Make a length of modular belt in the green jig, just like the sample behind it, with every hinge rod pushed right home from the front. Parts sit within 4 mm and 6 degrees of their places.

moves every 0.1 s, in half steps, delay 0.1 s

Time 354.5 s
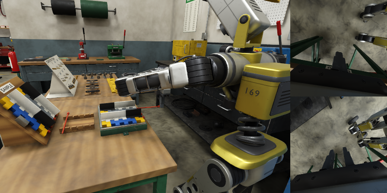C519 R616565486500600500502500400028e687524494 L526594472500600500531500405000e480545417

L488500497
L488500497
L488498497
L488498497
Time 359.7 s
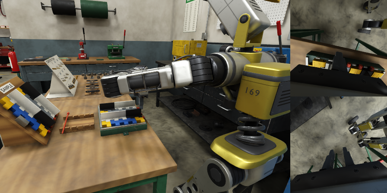C519 R616565486500600500502500400028e687524494 L495593463500600500531500405000e472538394

hold
hold
hold
L498500499
L496500498
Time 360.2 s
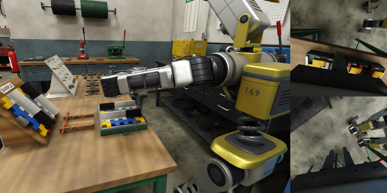C519 R616565486500600500502500400028e687524494 L495593463500600500531500405000e472538394

L496500500
L496502500
L496500498
L497500497
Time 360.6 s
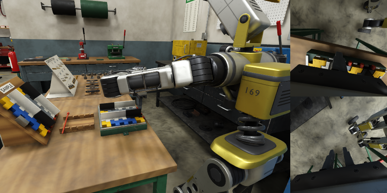C519 R616565486500600500502500400028e687524494 L494593462500600500531500405000e472538394

L496500498
L495500498
hold
L492500499
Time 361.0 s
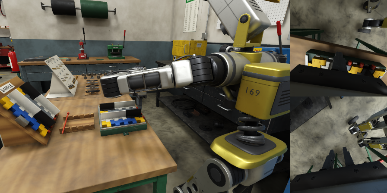C519 R616565486500600500502500400028e687524494 L494593462500600500530500405000e472538393

L490500498
L488498497
L486500498
L486500498
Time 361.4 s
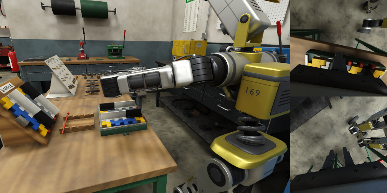C519 R617565486500600500502500400028e687524494 L494593462501600500530500405000e471538393

L498500499500500500500
L498500499499500502500
hold
hold
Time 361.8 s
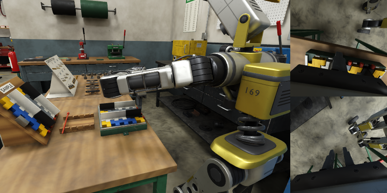C519 R616565486500600500502500400028e687524494 L494593462501600500530500405000e471538393

hold
hold
L501490503501498503500
L507478503
L509458504499500502500
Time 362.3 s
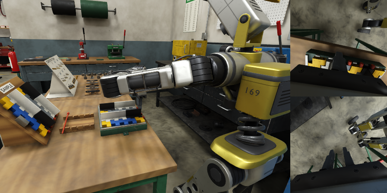C519 R616565486500600500502500400028e687524494 L494591462500600500531500405000e471538394

L505442504499498502500
L485434493500490500500
L464438482500482500500
L447462472500474500500
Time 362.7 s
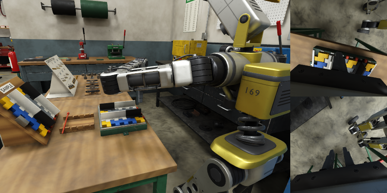C519 R616565486500600500502500400028e687524494 L494580462499600500534500406000e471534394

L439490466500468500500
L433502463498466499500
L432500467500466500500
L432500467500466500500
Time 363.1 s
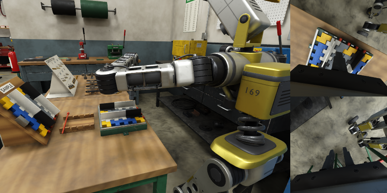C519 R616565486500600500502500400028e687524494 L481576455500600500554500416000e470531385

L432504465500466500500
L431506469500466500500
L429504472500464500518
L429502472500464500500
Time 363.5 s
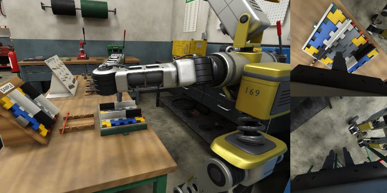C519 R616565486500600500502500400028e687524494 L463576447500600500577500436000e470529375

L432502471500466500500
L433500468499466502500
L433500463499466502500
L431500462500466500500
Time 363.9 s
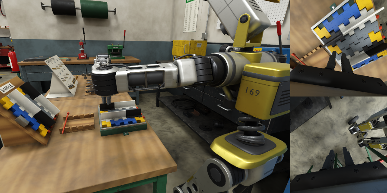C519 R616565486500600500502500400028e687524494 L448577440500600500591500459018e471528372

L431498464500466500500
L431500464499466502500
L432502465499464502500
L432504467500464500500e499494508
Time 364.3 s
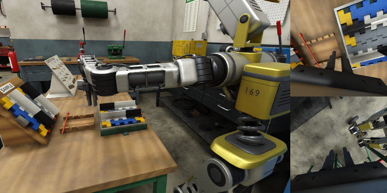C519 R616565486500600500502500400028e687524494 L433577432500600500599500485018e471528372

L431502469502466501500
L428500470501466503500
L427504467499466502500
L431514469500466500500
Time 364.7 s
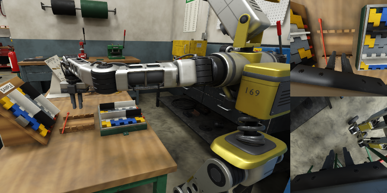C519 R616565486500600500502500400028e687524494 L419577426500600500600500509018e470527375

L440524473500470500500
L459538484499480502500
L481548494
L495542498499498502500
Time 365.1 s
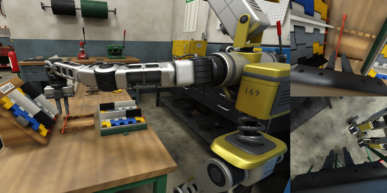C519 R616565486500600500502500400028e687524494 L406584420501600500595499531018e470530386

L500530500
L501522503
L503518503
L502514501
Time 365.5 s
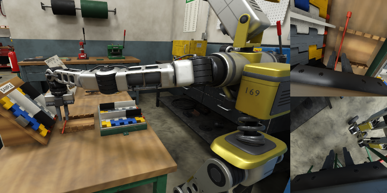C519 R616565486500600500502500400028e687524494 L406590420500600500595500531018e470532387

L501510498
L501506498
L500504500
hold
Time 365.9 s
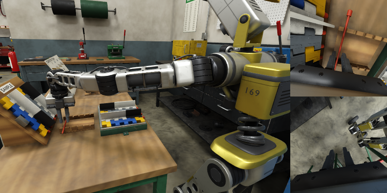C519 R616565486500600500502500400028e687524494 L406592420500600500595500531018e470533386

hold
hold
L500502500
hold
L501506498
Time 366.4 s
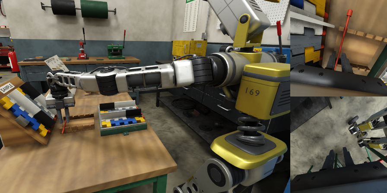C519 R616565486500600500502500400028e687524494 L406593420500600500595500531018e470533387

L503508499
L503510499
L500510500
L500508500
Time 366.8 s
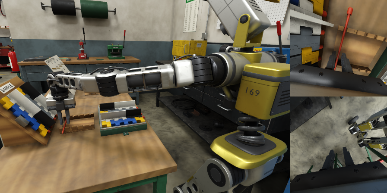C519 R616565486500600500502500400028e687524494 L406595420500600500595500531018e470534386

L500506500
L501504498
hold
hold
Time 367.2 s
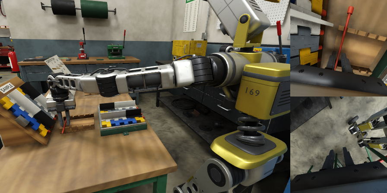C519 R616565486500600500502500400028e687524494 L407596419500600500595500531018e470534386

hold
L500500500500500500482
hold
hold
hold
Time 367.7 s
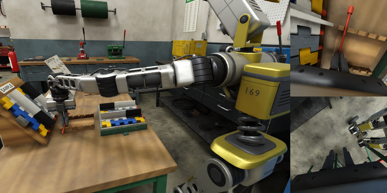C519 R616565486500600500502500400028e687524494 L407596419500600500595500531004e470534386

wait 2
L498488499
L498474499
L498456499
L500442500
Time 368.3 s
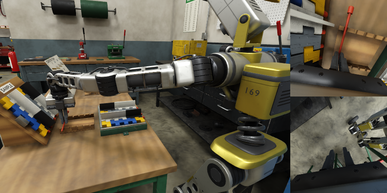C519 R616565486500600500502500400028e687524494 L406592419500600500595500531004e470533386

L509430504500504500500
L523426513500512500500
L547450528500520500500
L568482539498528499500
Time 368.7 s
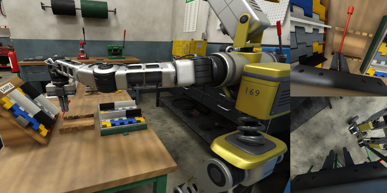C519 R616565486500600500502500400028e687524494 L410577421499600501597501525004e470528382

L575502543499532497500e504496467
L574504545501534498500
L576502545501534498500
L576500545501534498500
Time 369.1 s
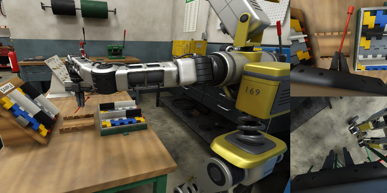C519 R616565486500600500502500400028e687523494 L426576431499600500600501500004e470527374

L576496545501532498500
L579496544501532498500
L579498544500534500500
L576500545498534499500
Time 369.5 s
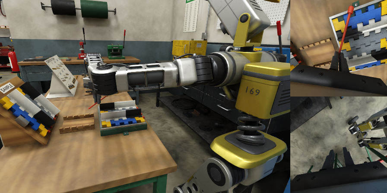C519 R616565486500600500502500400028e687523494 L446575442499600500596501472004e470528374

L576502545499532497500
L577502544501532498500e497502525
L576502541500532500500
L575500543500532500500
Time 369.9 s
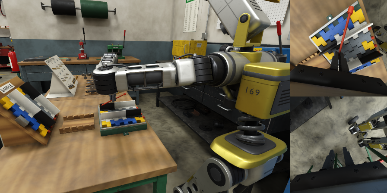C519 R616565486500600500502500400028e687524494 L461576450500600500587500451004e470529379

L573502542501534498500
L574502540501534498500
L576500541500532500500
L577500544500532500500
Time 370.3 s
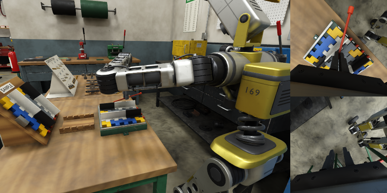C519 R616565486500600500502500400028e687524494 L479576461500600500570500429004e470533390

L577502544500534500500e508506556
L578504542500534500500
L576502545501532498500
L573504546501532498500
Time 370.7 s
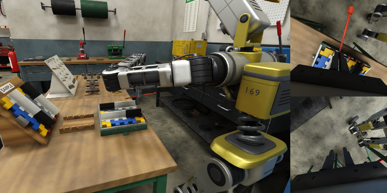C519 R616565486500600500502500400028e687524494 L495576469500600500552500414004e472534400

L567514541500530500500
L558530533500528500500
L534544517501518498500
L508550506
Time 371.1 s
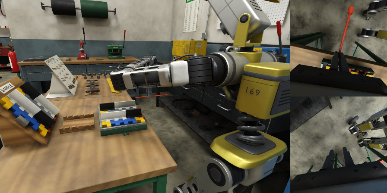C519 R616565486500600500502500400028e687524494 L509582478500600500531500405004e477538414

L498542499
L498528499
L500520500
L501516498
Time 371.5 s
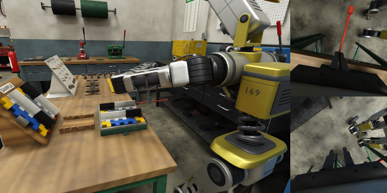C519 R616565486500600500502500400028e687524494 L509590478501600500531500405004e477541413

L503514499
L502510501
L501506503
L499504502
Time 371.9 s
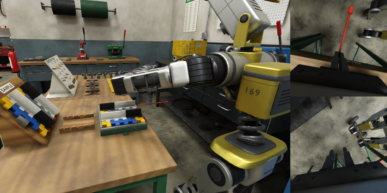C519 R616565486500600500502500400028e687524494 L509592478501600500531500405004e478542413

hold
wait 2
L499498497
L498496495
L495496496
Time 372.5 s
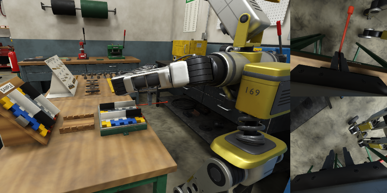C519 R616565486500600500502500400028e687524494 L509592478501600500531500405004e478542412

L493498497
L493500497
L495500498
L494500499
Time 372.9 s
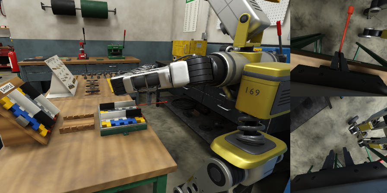C519 R616565486500600500502500400028e687524494 L507592477501600500531500405004e477542411

L494500499
L492500499
L493500497
L493500497
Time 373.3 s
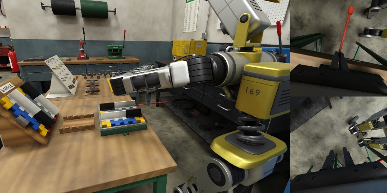C519 R616565486500600500502500400028e687524494 L506592476501600500531500405004e477542410

L490500498e495490496
L492500499
hold
hold
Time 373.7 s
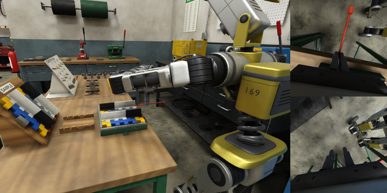C519 R616565486500600500502500400028e687524494 L504592476501600500531500405004e476540409

L498500499
L495500498
L491502496
L491500496
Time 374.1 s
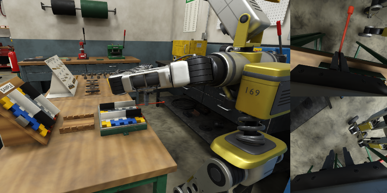C519 R616565486500600500502500400028e687524494 L503592475501600500531500405004e476540409

L488500497
L488500497
L488500497
L489498495
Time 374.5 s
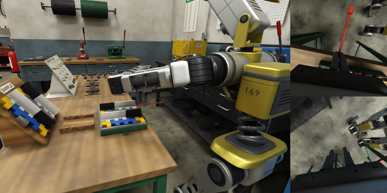C519 R616565486500600500502500400028e687524494 L501592475501600500531500405004e475540407

L489498495499500502500
L491500496
L490500498
L489500495
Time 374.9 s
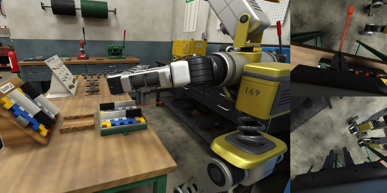C519 R616565486500600500502500400028e687524494 L498592474500600500531500405004e475540406

L487500494
L489500495
L488500497
L488500497
